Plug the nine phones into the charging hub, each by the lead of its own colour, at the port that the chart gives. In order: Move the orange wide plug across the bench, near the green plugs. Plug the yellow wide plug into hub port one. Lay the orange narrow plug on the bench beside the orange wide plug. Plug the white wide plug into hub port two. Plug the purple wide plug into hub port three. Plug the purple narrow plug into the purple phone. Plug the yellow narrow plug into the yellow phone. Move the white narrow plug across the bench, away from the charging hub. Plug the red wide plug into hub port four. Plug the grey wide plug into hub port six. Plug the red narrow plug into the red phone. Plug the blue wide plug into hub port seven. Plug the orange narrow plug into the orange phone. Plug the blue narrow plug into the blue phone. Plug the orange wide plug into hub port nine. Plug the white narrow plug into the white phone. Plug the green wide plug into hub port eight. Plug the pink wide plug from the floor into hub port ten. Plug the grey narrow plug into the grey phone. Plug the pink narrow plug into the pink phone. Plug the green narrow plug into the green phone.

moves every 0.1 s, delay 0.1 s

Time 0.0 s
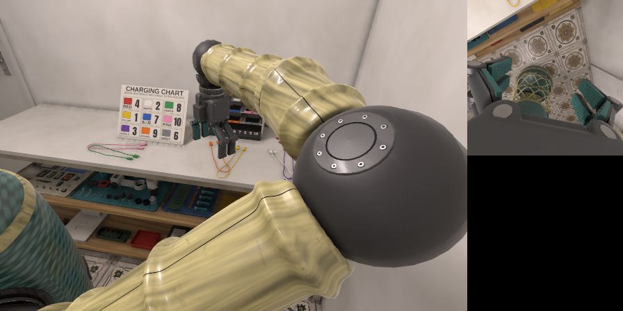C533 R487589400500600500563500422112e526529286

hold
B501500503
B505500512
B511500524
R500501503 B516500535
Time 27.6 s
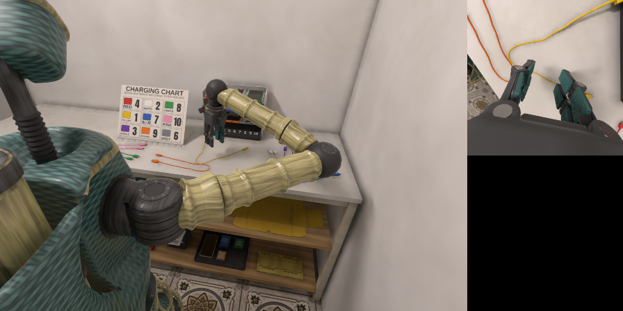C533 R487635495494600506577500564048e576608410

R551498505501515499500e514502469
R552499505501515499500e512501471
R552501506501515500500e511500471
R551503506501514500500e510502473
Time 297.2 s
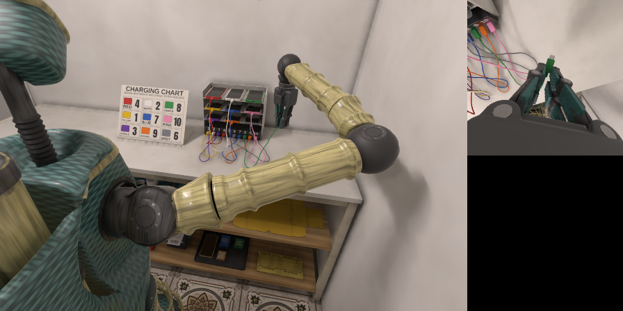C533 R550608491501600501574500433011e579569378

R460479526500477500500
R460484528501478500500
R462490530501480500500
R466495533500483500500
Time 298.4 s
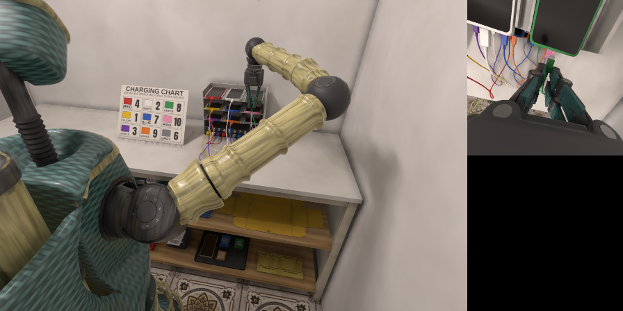C533 R524601523501600502598500482011e563555408

hold
hold
R500499499
hold
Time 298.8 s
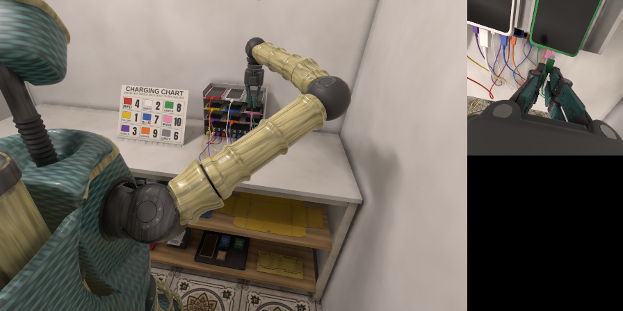C533 R524601523501600502598500482011e563555408

hold
hold
hold
hold
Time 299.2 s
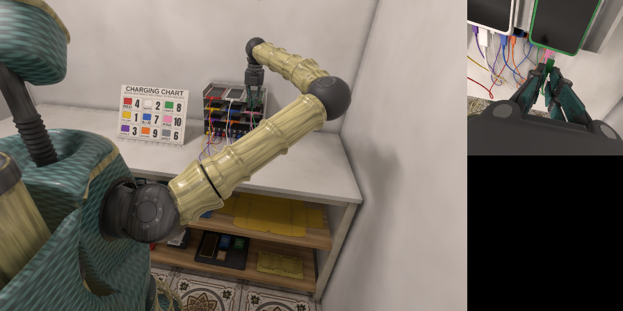C533 R524601522501600502598500482011e563555408

R499499501
R498499503
R497500504
R498500505
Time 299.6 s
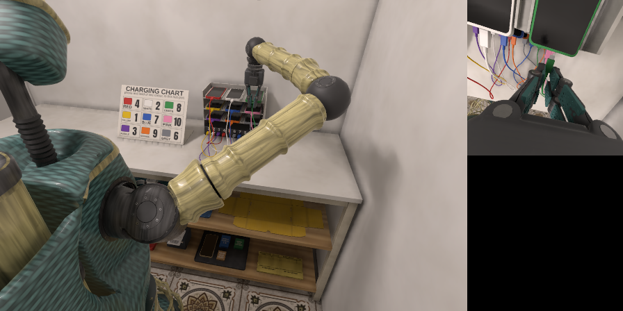C533 R524601523500600502598500482011e562555409

R500499505
R500500505
R500500505
R500500506
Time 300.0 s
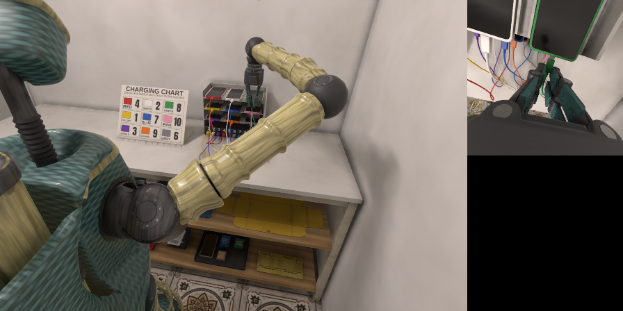C533 R524601525500600502598500482011e561554411

R501500507
R501500507
R501500507
R500500500501500500500
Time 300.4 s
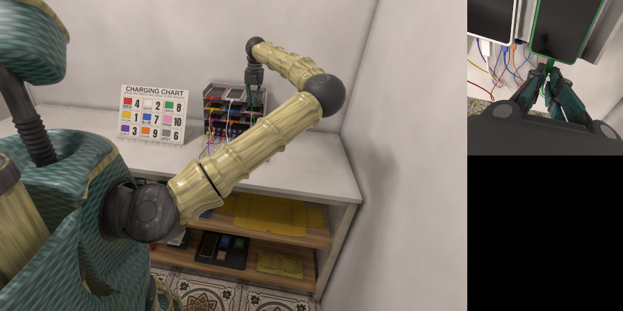C533 R524601526500600501598500482011e560554412

hold
hold
R499500501
hold
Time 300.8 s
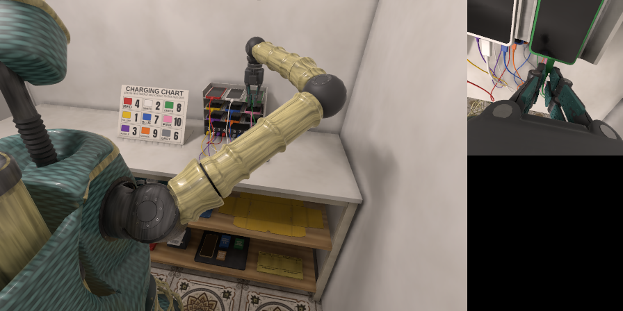C533 R524601526500600501598500482011e561554412

hold
R499500500500500500500
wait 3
R500500500500500500514
R500500500500500500506
hold
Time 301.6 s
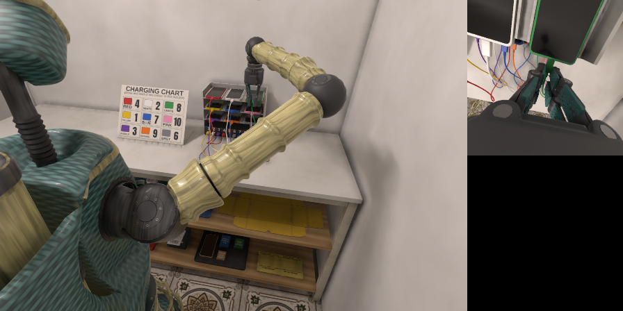C533 R524601526500600502598500481019e561554411

R500500500501499500500
hold
R500499500500500500500
R499499500
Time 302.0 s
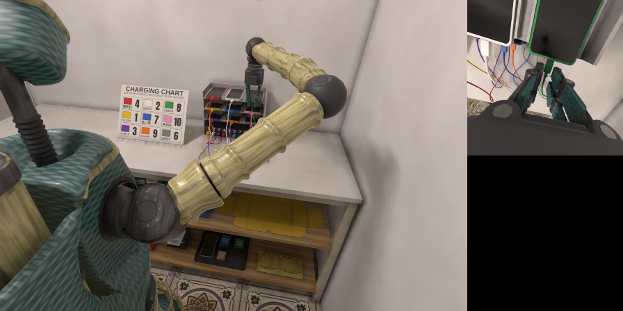C533 R524601526500600502598500482017e561555411

R498496499
R499491497
R499486494
R498483491
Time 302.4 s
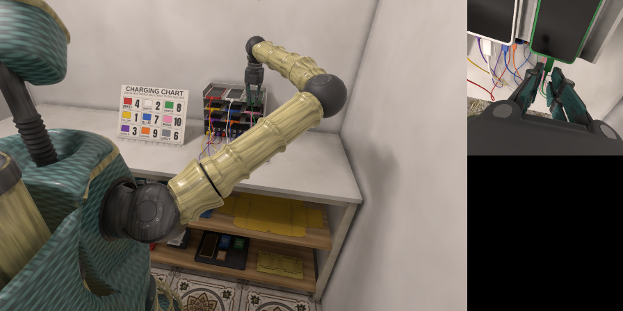C533 R524599525500600502598500482017e561553410

R497481485
R496479478501500500540
R495474470502500499540
R493471465502500499540
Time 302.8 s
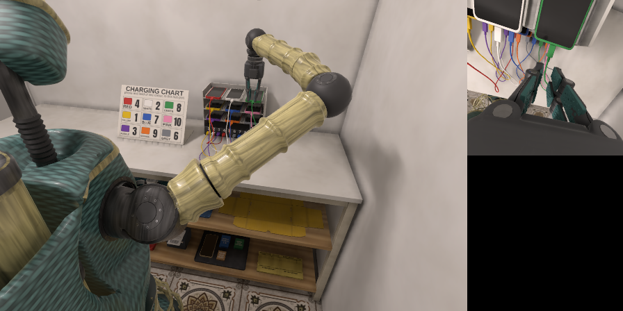C533 R522590518500600503598500482022e564551402

R491471465503500500540
R490473467503500500540
R491477470502500500540
R491481474501500500500
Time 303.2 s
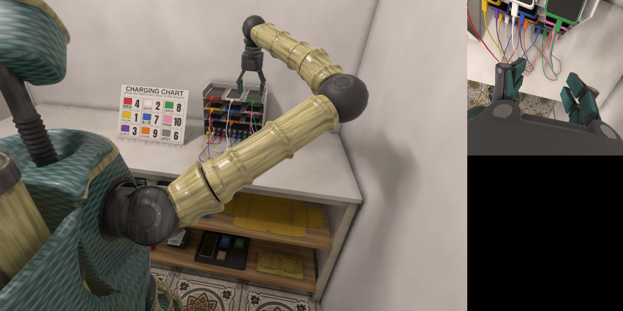C533 R518578503502600509598500482094e567550391

R493486480501500500500
R495490487
R498495494
hold
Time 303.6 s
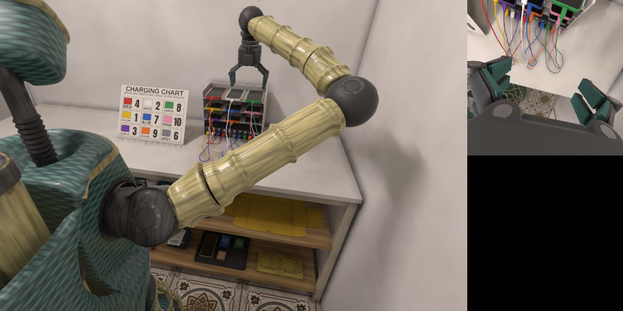C533 R516573495502599511598500482112e568549387

hold
hold
hold
hold
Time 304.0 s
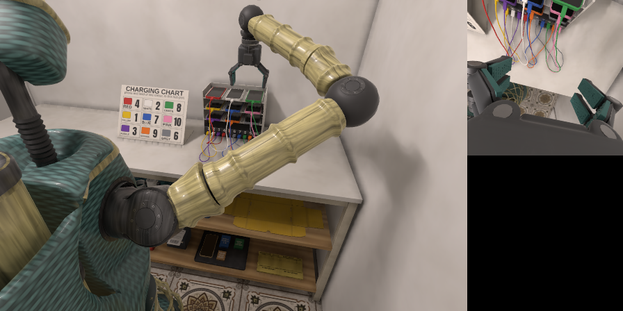C533 R516573495502599510598500482112e568549387

hold
hold
hold
hold
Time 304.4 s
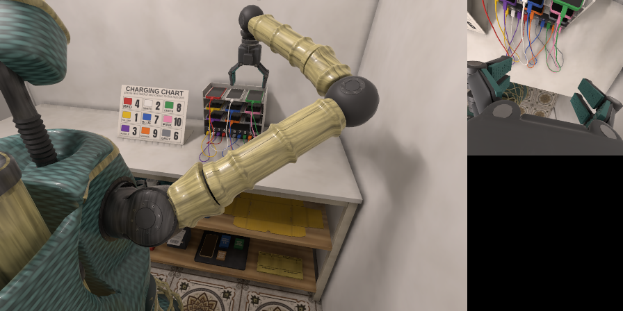C533 R516573495502599510598500482112e568549387

done
